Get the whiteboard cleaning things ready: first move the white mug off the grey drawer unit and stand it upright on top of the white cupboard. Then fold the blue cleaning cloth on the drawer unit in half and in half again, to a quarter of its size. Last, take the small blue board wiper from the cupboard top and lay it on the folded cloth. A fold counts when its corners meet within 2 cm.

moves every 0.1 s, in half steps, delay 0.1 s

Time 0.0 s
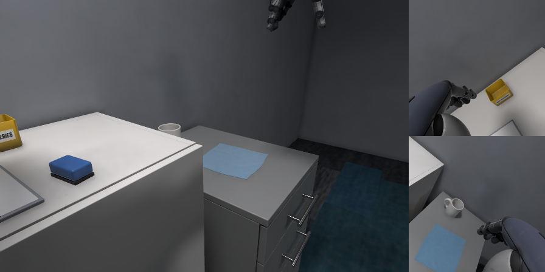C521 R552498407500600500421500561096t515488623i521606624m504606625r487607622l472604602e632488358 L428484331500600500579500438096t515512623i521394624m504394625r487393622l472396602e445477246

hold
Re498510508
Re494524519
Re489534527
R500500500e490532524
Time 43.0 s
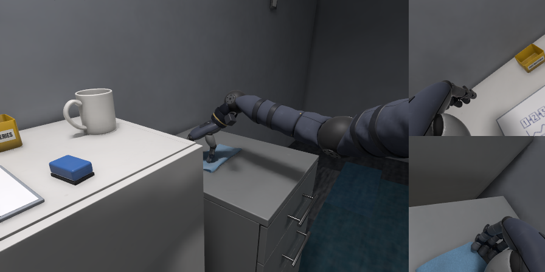C521 R493598432495600500400495506042t515517624i521573625m504573625r487574622l473576609e575558378 L405490290500600500579500439096t515512623i521394624m504394625r487393622l472396602e432489210

R496504501t500493501l500504500
R496504501499500498500t500493500i500505500m500505500r500505500l500505500
R496504501t500495500
R494504499t500495500i500505500m500505500r500505500l500504500
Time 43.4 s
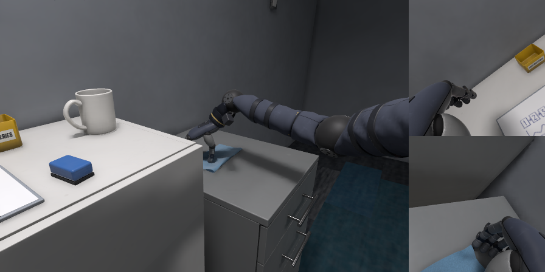C521 R492598432497600500400497506055t515509624i521579625m504579625r487580622l472582609e573557378 L405490290500600500579500439096t515512623i521394624m504394625r487393622l472396602e432489210

R494504499l500503500
R496500501500500500500t500498500
R497486499t501500500
R501470497500502500500t500505500i500496500m500496500r500496500l500495500
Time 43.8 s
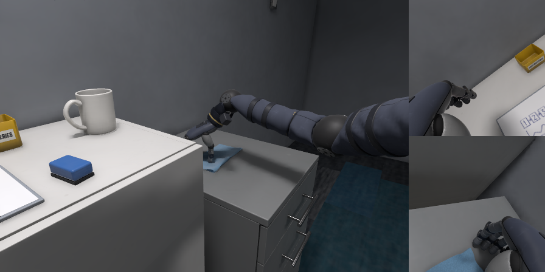C521 R491598432498600500400498505064t515504624i521583625m504584625r487584622l472586609e571557378 L405490290500600500579500439096t515512623i521394624m504394625r487393622l472396602e432489210

R505468497500514500500t500514500i500488500m500488500r500488500l500488500
R507480495500526500500t500514500i500488500m500488500r500488500l500488500
R507490493500532500500t500512500i500489500m500489500r500489499l500490500
R507492493500534500500t500510500i500495500m500495500
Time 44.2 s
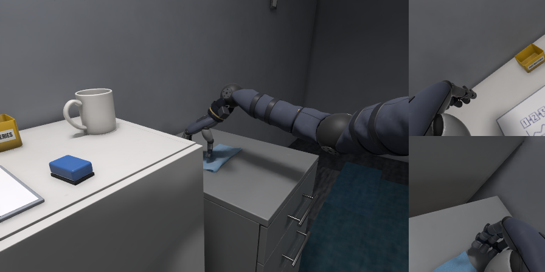C521 R492593431498600500401498516043t515516624i521573625m504574625r487574622l472575609e575557378 L405490290500600500579500439096t515512623i521394624m504394625r487393622l472396602e432489210

R509494492500536500500t499500500i500499500m500499500
R509494489500536500500t500504499i500496499m500498499
R510494490500536500500t500503500i500499500m500498500e526500499
R509494492498536501500i500498500m500499500
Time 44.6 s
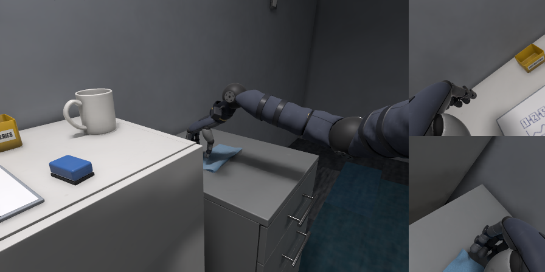C521 R494591429498600501410498544030t515523624i521567625m504568625r487569621l472570609e583558377 L405490290500600500579500439096t515512623i521394624m504394625r487393622l472396602e432489210

R508494490497536499500t500501501i500501501
R509492492499536498500t500501500i500499500m500499500
R510494490499536498500t500506498i500497499m500498499
R510494490500536500500t500501500i500500499m500500501
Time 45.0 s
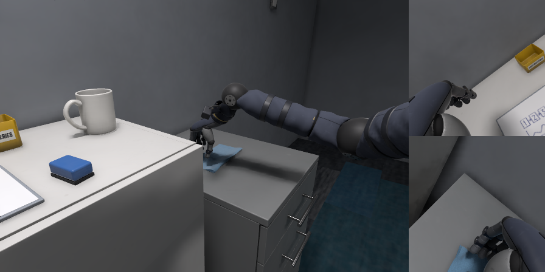C521 R496590427499600501426499567026t515526624i521567625m504567625r487568621l472570609e586559377 L405490290500600500579500439096t515512623i521394624m504394625r487393622l472396602e432489210

R508494490500536500500i500501500m500501500
R508494490499536498500i500502501
R508494490499536498500
R509494492499536498500
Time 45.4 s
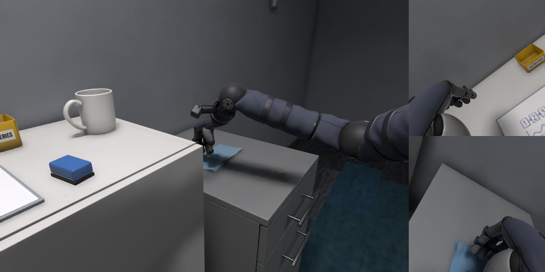C521 R498589425499600500444499583026t515526624i521567625m504567625r487568621l472570609e585560376 L405490290500600500579500439096t515512623i521394624m504394625r487393622l472396602e432489210

R509494492499536498500
R510494490499536498500
R508494490500534500500
R506494491500530500500
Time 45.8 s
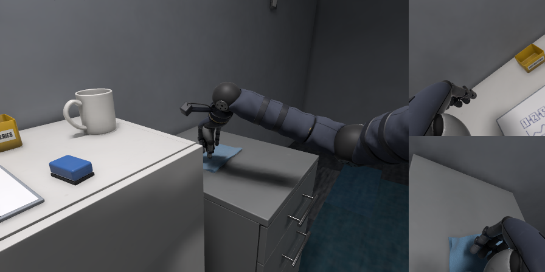C521 R500587423499600500472500596026t515526624i521567626m504568625r487568621l472570609e581563375 L405490290500600500579500439096t515512623i521394624m504394625r487393622l472396602e432489210

R505496494499522498500
R504498495499514498500
R503498498501508497500
hold
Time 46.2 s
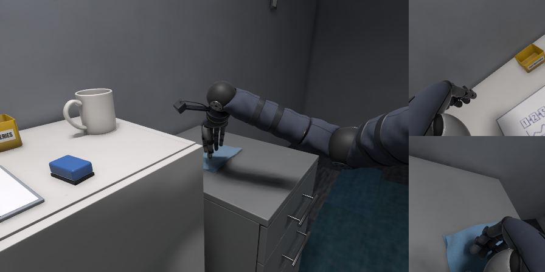C521 R501587422500600500487500599026t515526624i521567626m504568625r487568621l472570609e579563375 L405490290500600500579500439096t515512623i521394624m504394625r487393622l472396602e432489210

R500500500500500500500
hold
R500502500t500498500i500502500m500501500r500501500l500501500
R504514499503498501500
R509528499508494502500t500499500i500501500
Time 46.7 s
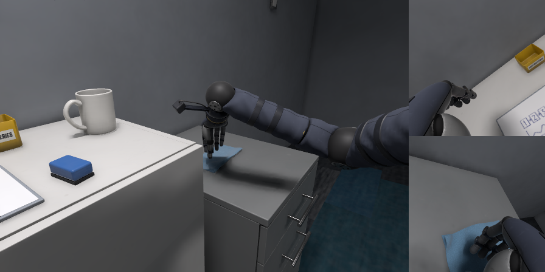C521 R501587422500600500488500599027t515526624i521568626m504568625r487569621l472570609e578563375 L405490290500600500579500439096t515512623i521394624m504394625r487393622l472396602e432489210

R512536499511492502500
R512538499510494500500e531506493
R507530500507496500500
R503520501504498502500
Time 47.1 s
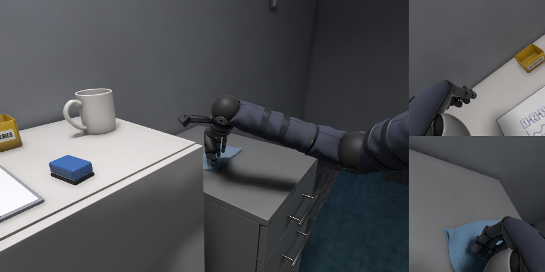C521 R503594422499600507483493598029t515525624i521569626m504568625r487569621l472571609e584565373 L405490290500600500579500439096t515512623i521394624m504394625r487393622l472396602e432489210

R502518499
R500516500
R500514500
R500514500
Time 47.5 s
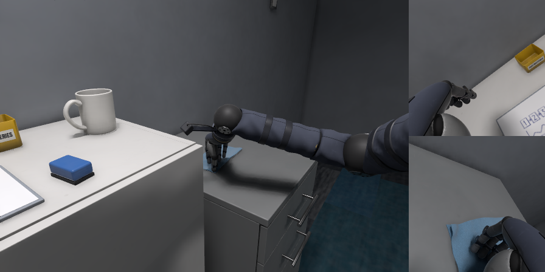C521 R504598422498600509483491598029t514525624i521569626m504568625r487569621l472571609e586566372 L405490290500600500579500439096t515512623i521394624m504394625r487393622l472396602e432489210

R500516500
Rt501504500i500496500m500496500r500497500l500497500
Ri500497499m500499500r500494500l500494500
Rt501508499i500495499m500499500r500494500
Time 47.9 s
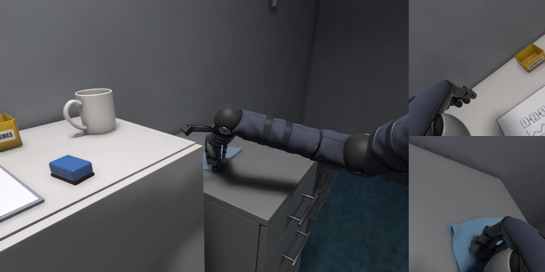C521 R504598422498600508483491598025t514527624i521567626m504567625r487568621l472569609e586567372 L405490289500600500579500439096t515512623i521394624m504394625r487393622l472396602e432489210

Rt502511497i500494498m500498499r500495500l500496500
Rt501509498i500495499
Rr500498500l501498500
Rm500499500
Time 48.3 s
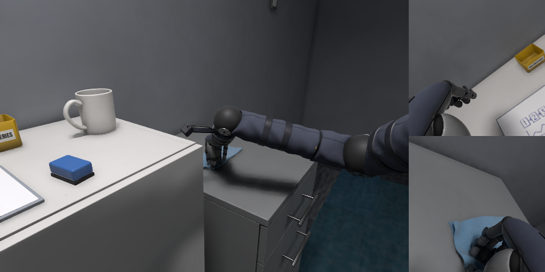C521 R504599422498600508483491598010t516538621i521561624m504565624r487562621l472564609e586567372 L405490290500600500579500439096t515512623i521394624m504394625r487393622l472396602e432489210

Ri500498500m500498500r500498500l500498500
Rt500500501
Rm500498500
Rt500501500i500498500m500498500r500498500l500498500
Rt500501500i500498500m500498500
Ri500498500m500498500r500498500l500498500
Ri500498500
Rt500501501m500498500r500499500l500499500
Rt500501500r500499500l500499500
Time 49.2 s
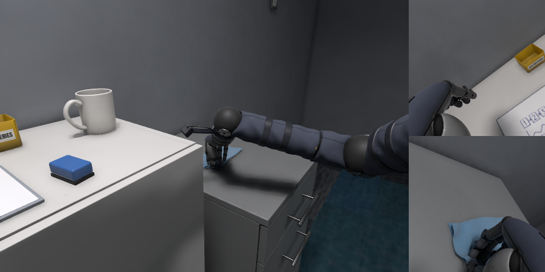C521 R504599422498600509483491598001t516542621i521557624m504560624r487557621l472559609e586567372 L405490290500600500579500439096t515512623i521394624m504394625r487393622l472396602e432489210

Ri500498499m500498500r500498500l500498500
Rt500502500i500497499m500498500
hold
Rt500500501i500498500m500499500
Rt500493501i500503500m500504500r500505501l500505500
Rt499486503i500509501m500507501r500510500l500509500
Rt499484503i500510501m500508501r500510500
Rt499482503i500509501m500506501r500507500l501508500
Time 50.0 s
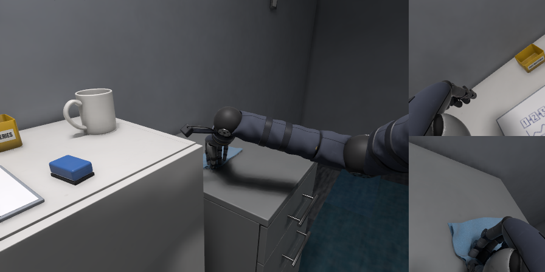C521 R504599422498600509483491598005t516541621i521560624m504562624r487560622l472562609e586567372 L405490290500600500579500439096t515512623i521394624m504394625r487393622l472396602e432489210

Rt499483503i500504500r500504500
Rt500483503i500501500m500501500
Rt500485502l500501500
R501504497t500485502i500499500
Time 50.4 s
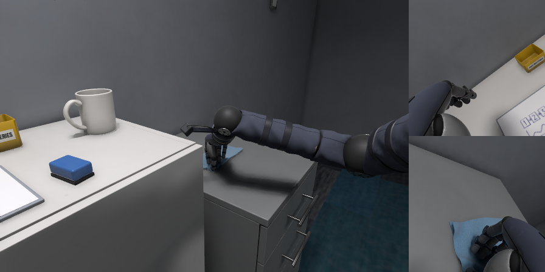C521 R503598423498600509483491598023t515531623i521568625m504568625r487568621l473570609e586567372 L405490290500600500579500439096t515512623i521394624m504394625r487393622l472396602e432489210

R501490497
R500480500499502498500
R497478502500510500500t500499500
R495486503500520500500t500507500
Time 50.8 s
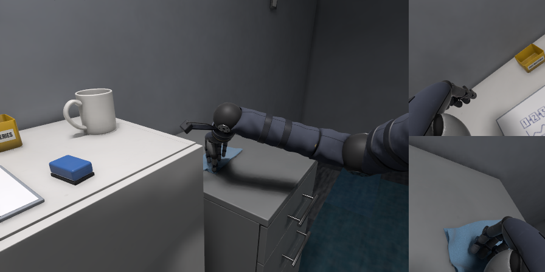C521 R504596422499600508483492598036t515517625i521567625m504568625r487568621l473570609e585566372 L405491290500600500579500439096t515512623i521394624m504394625r487393622l472396602e432489210

R495494506502528499500t500509499
R493500507502532499500
R491502508500536500500t500504499
R491502508500538500500t500502500
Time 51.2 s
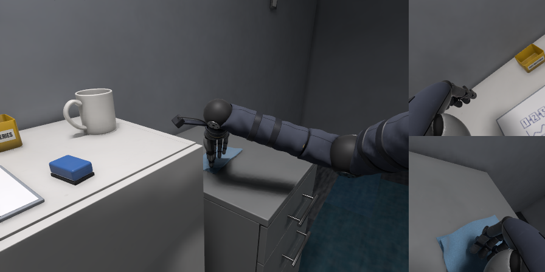C521 R502594424500600509502491600028t515524624i521567625m504568625r487568621l473570609e578567372 L405490290500600500579500439096t515512623i521394624m504394625r487393622l472396602e432489210

R493502507500536500500
R493502507500536500500
R491502508502536499500
R491502508502534499500
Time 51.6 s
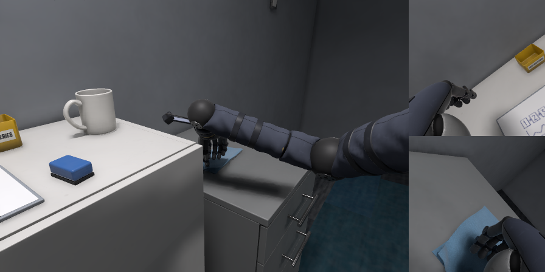C521 R501595425502600508530492595026t515526624i521567625m504568625r487568621l473570609e566568370 L405490290500600500579500439096t515512623i521394624m504394625r487393622l472396602e432489210

R493502507500532500500
R495504503500526500500
R497504502500518500500
R498506504500510500500
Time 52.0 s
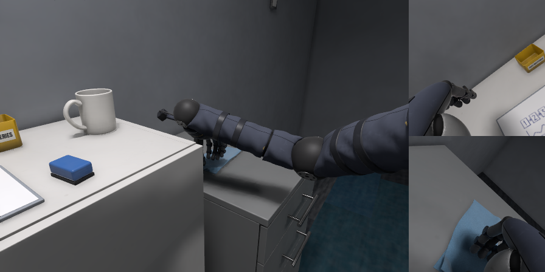C521 R499596427504600507552492585026t515526624i521567625m504568625r487568621l473570609e556566369 L405490290500600500579500439096t515512623i521394624m504394625r487393622l472396602e432489210

R498512501e497496502
R498518501
R501518502
R500514500500500500500
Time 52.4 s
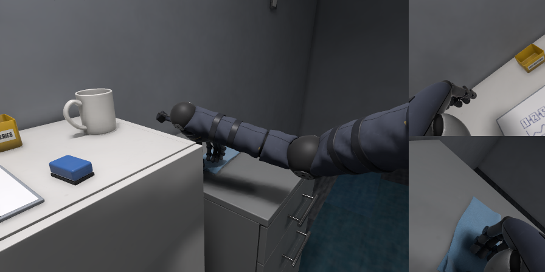C521 R499598427505600507555491583026t515526624i521567625m504568625r487568621l473570609e555566369 L405490290500600500579500439096t515512623i521394624m504394625r487393622l472396602e432489210

Rt501501500r500494500l500494500
Rt501505499i500497499m500498499
R503514501t501500500i500499500m500499500
Rt501503500i500498500m500499500
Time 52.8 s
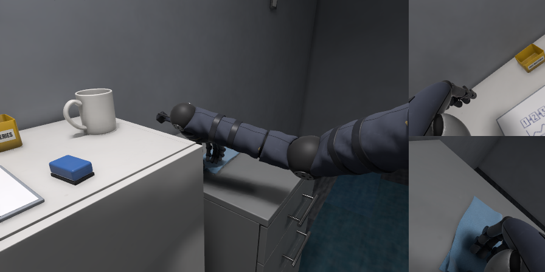C521 R498598427504600507556492583022t514530623i521566625m504567625r487563621l473565609e555566369 L405490289500600500579500439096t515512623i521394624m504394625r487393622l472396602e432489210

Rt501506499i500497500m500498500
Rt502508498i500495499m500497499
Rt501497501i500501500m500500501r500499500l500499500
Rt500498501i500499500m500499500r500498500l500498500
